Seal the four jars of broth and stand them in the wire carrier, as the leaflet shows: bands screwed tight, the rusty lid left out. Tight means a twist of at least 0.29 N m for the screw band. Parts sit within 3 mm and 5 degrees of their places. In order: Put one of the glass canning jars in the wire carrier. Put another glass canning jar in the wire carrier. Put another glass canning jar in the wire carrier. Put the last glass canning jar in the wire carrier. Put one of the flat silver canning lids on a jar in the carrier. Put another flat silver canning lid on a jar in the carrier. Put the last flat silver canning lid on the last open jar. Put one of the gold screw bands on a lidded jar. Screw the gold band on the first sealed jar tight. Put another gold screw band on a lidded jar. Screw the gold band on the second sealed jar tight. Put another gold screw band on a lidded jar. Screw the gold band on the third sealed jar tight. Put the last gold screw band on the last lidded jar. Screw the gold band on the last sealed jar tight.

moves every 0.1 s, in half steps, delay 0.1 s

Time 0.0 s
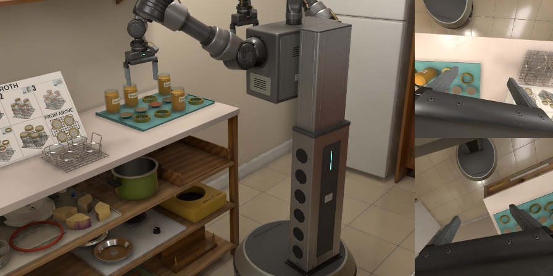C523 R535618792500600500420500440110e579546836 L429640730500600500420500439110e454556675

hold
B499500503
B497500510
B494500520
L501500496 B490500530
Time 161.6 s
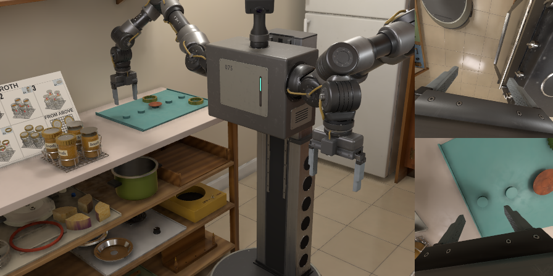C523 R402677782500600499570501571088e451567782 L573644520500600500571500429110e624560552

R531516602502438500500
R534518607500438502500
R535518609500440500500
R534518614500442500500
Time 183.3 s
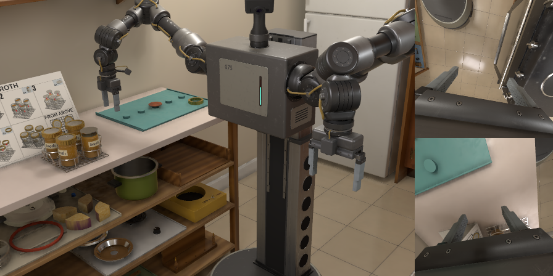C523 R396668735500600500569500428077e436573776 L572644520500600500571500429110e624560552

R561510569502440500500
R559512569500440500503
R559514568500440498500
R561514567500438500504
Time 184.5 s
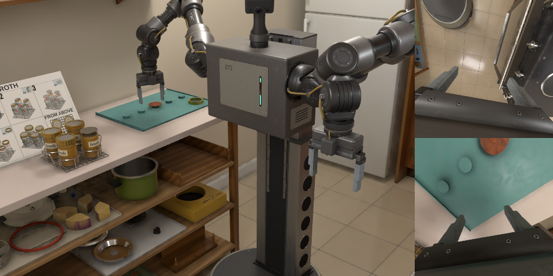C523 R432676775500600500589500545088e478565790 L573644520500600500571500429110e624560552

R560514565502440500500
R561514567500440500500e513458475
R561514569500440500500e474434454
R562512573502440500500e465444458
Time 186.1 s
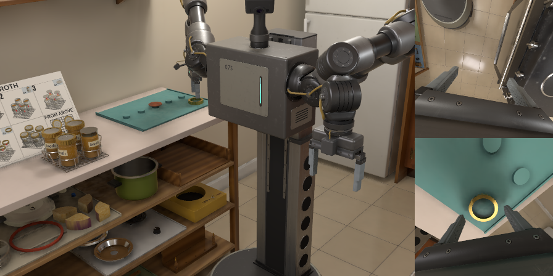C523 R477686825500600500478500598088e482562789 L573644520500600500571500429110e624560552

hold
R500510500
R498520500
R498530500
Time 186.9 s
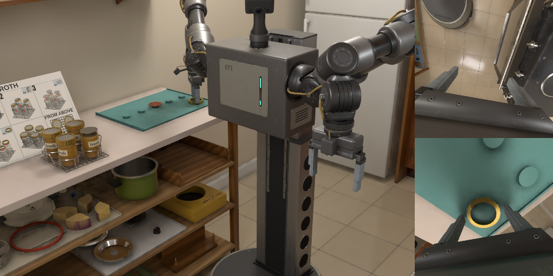C523 R477693825500600500478500598088e482568792 L573644520500600500571500429110e624560552

hold
hold
R500498500500498500471
hold
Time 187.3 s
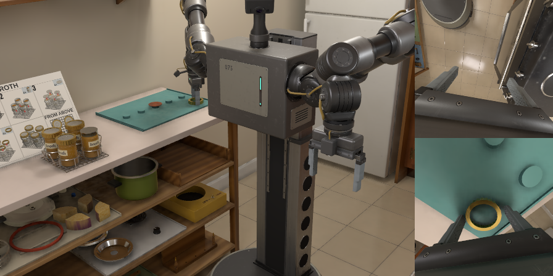C523 R477694825500600500478500598088e482569793 L573644520500600500571500429110e624560552

hold
hold
hold
hold
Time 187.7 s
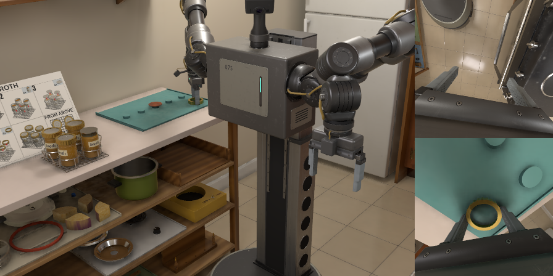C523 R477694825500600500477500597072e482569793 L573644520500600500571500429110e624560552

R500498500
R500488500
R500474500
R500456500
R500448498
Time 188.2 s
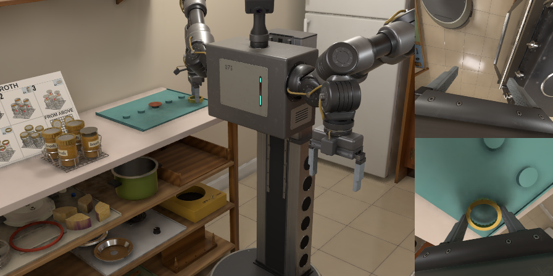C523 R477691825500600500477500597072e482567791 L573644520500600500571500429110e624560552

R500452498
R502464500
R500482500
hold
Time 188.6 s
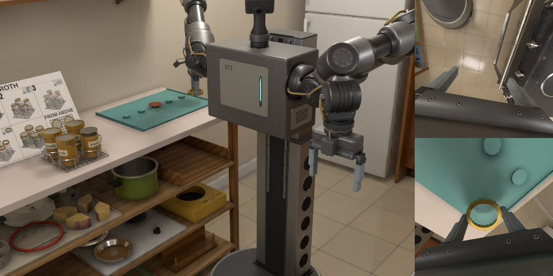C523 R477682825500600500477500597072e482560787 L573644520500600500571500429110e624560552

hold
hold
hold
R489498486500498500500
R475494468500494500500
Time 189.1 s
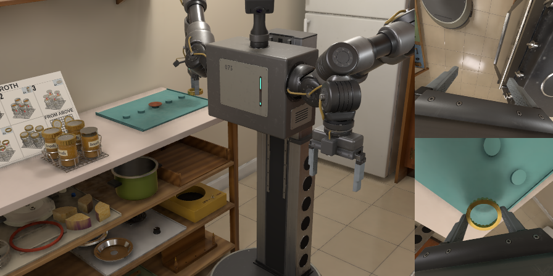C523 R477682825500600500477500597072e482559787 L573644520500600500571500429110e624560552

R456490444500486500500
R442486424500480500500
R431484414500474500500e436466458
R430484408498472500500e422468451
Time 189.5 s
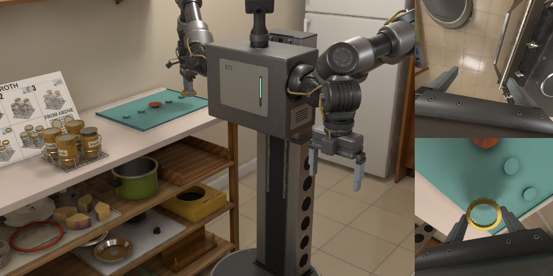C523 R468680813500600501467499594072e476555782 L573644520500600500571500429110e624560552

R428486407498470500500
R428486409498468500500
R429484411498466500500
R430484408498464500500
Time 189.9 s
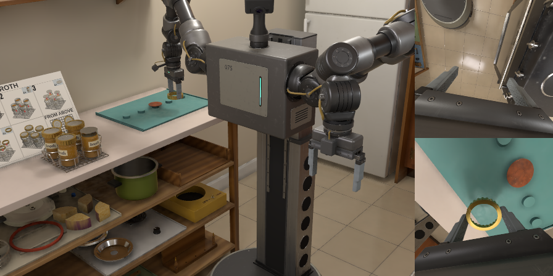C523 R453677795500600500448500585072e462549772 L572644520500600500571500429110e624560552

R430484408500464500500
R430484408500464500500
R430484408498462500500
R432484410498462500500
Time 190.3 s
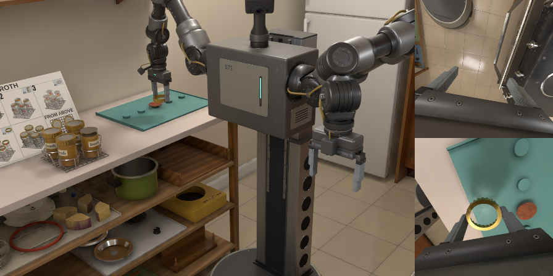C523 R439674776501600500428500569072e452544761 L573644520500600500571500429110e624560552

R432482408498460502500e473484450
R432482406500460502500e473486448
R432484406500462500500e477492460
R432486406498462500500e489500484
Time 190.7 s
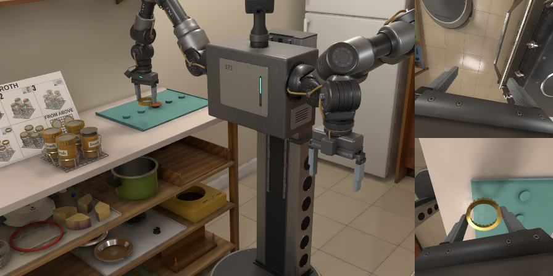C523 R425670758500600501412500547072e446541750 L573644520500600500571500429110e624560552

R432486406498462500500e494508509
R434484407498462500500e488518521
R434484407500462500500e476528521
R434486405500464500500e465536517
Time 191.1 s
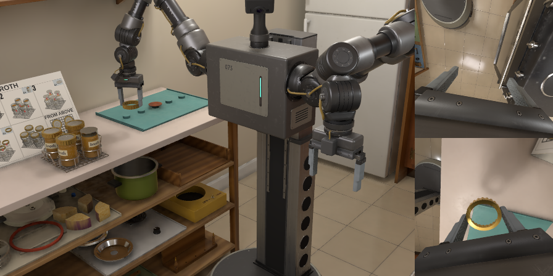C523 R412667739500600500402500522072e443542749 L573644520500600500571500429110e624560552

R435488403500466500500e453544512
R434486399498466500500e445546499
R435486401498468500500e441534473
R435486401498470502500e440530457
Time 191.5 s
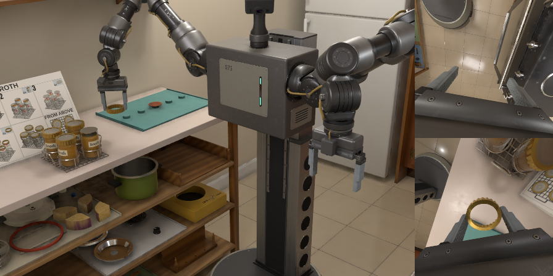C523 R399664720501600500400501498072e434550751 L573644520500600500571500429110e624560552

R438488407500474502500e447520441
R443488414500478500500e455518442
R456490434498484500500e464516456
R468492455498490500500e476512472
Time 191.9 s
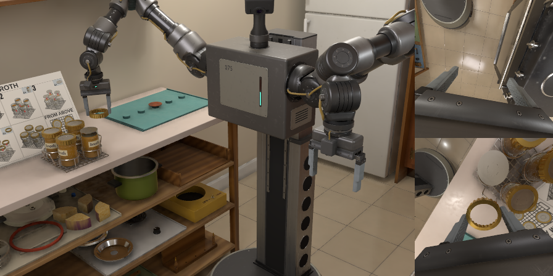C523 R387662702501600500402501481072e423554740 L573644520500600500571500429110e624560552

R483496479e489506486
hold
hold
hold
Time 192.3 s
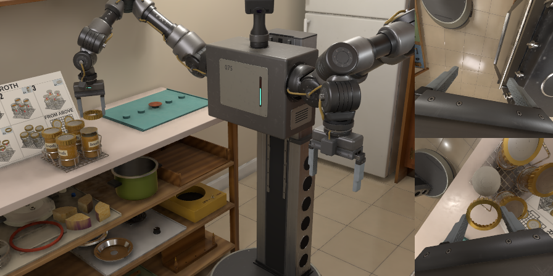C523 R384661698500600500402500478072e420556737 L573644520500600500571500429110e624560552

hold
R498502490500498500500
R497506476
R495510458
R495514448e476514464
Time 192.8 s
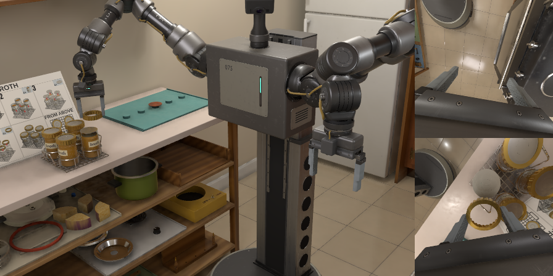C523 R383662696500600500403500477072e419556735 L573644520500600500571500429110e624560552

R494516442e472522465
R495516444e474522464
R496518460
R498520478
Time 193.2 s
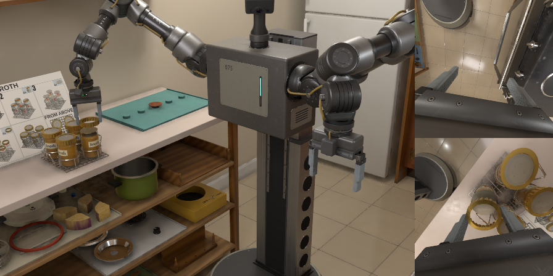C523 R382665685501600500403501477072e415559727 L573644520500600500571500429110e624560552

R499514494
hold
hold
hold
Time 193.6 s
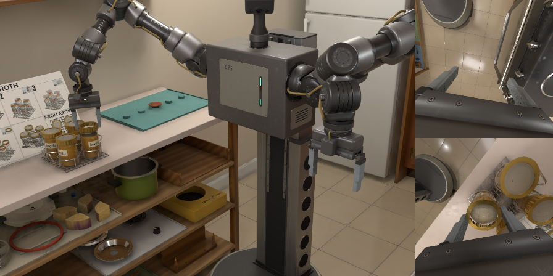C523 R382668682500600500403500477072e413561724 L573644520500600500571500429110e624560552

hold
R502500498
R502504498
R502512498
R502520500
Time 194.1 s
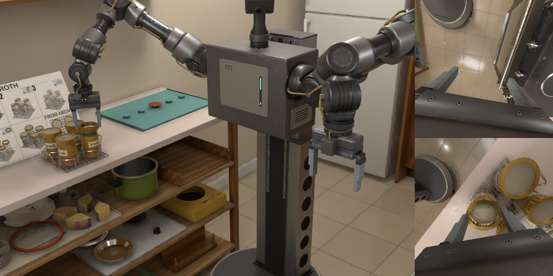C523 R382668682500600500403500477072e413561724 L573644520500600500571500429110e624560552

R500516500
R500508500
hold
hold
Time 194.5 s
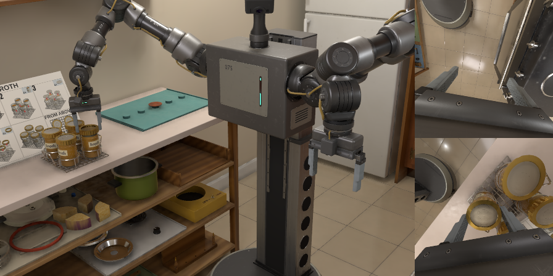C523 R382671682500600500403500477072e412563724 L573644520500600500571500429110e624560552

R498506498
R498512498500504500500
R496516501500524500500
R496520501500550500500
R496522501500578500500
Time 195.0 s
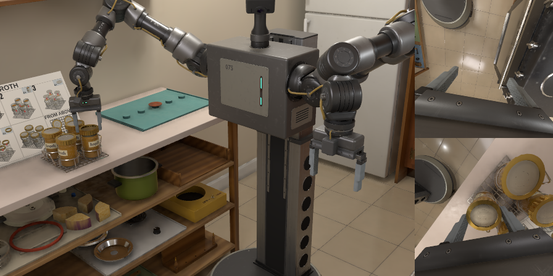C523 R382671682500600500401500483072e411563723 L573644520500600500571500429110e624560552

R496520501500600500500
R496516501500610500500
R496514501500612500500
R496514501500614500500
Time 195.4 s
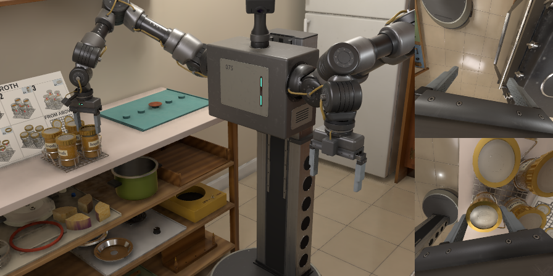C523 R382672682500600500410500543072e410566725 L573644520500600500571500429110e624560552

R496514501498614500500
R496514501498614500500
R498514498500614500500
R498514498500612498500
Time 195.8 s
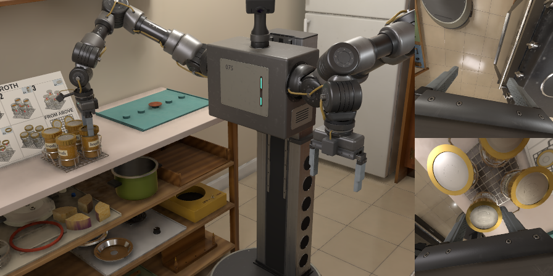C523 R382672682499600500466500594072e409569728 L573644520500600500571500429110e624560552

R498514498500614498500e488528513
R498514498498614500500
R498514498498614500500
R498514498498612500500
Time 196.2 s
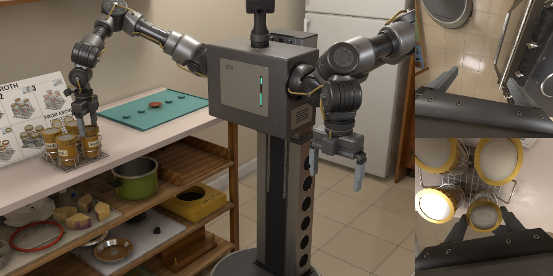C523 R382672682500600500542500591072e407573730 L573644520500600500571500429110e624560552

R495514497500612498500
R495514497500614500500
R495514497498614500500
R495514497498614500500
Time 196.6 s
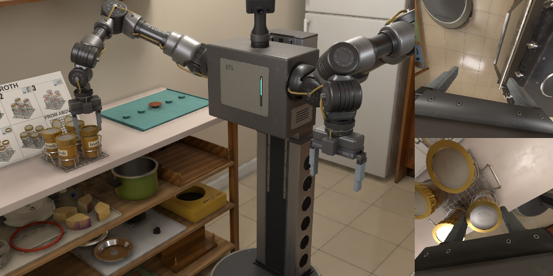C523 R382672682500600501593500537072e406575731 L573644520500600500571500429110e624560552

R495514497498612500500
R495514497500612500500e491522508
R495514497500614500500e491524508
R495514497500614500500
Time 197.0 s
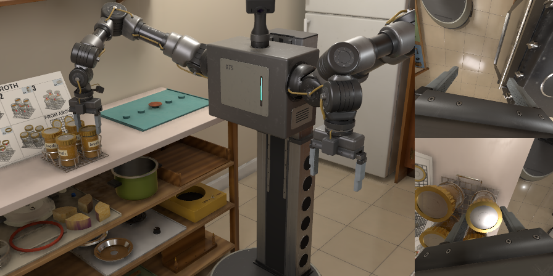C523 R382672682500600500592500461072e405578733 L573644520500600500571500429110e624560552

R495514497498610500500
R495512497498592500500
R496510499500572500500
R496502499500542500500
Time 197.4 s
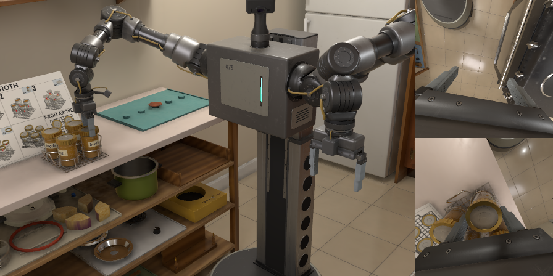C523 R382673682500600500543500410072e405580734 L573644520500600500571500429110e624560552

R498492498500518500514
R500490498498504500511
hold
hold
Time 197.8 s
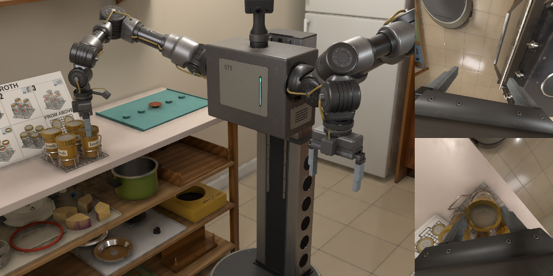C523 R382672682500600500526500403082e405580734 L572644520500600500571500429110e624560552

R500500500500496500500
R498498498500476500500
R498496498500452500500
R502490500500422500500
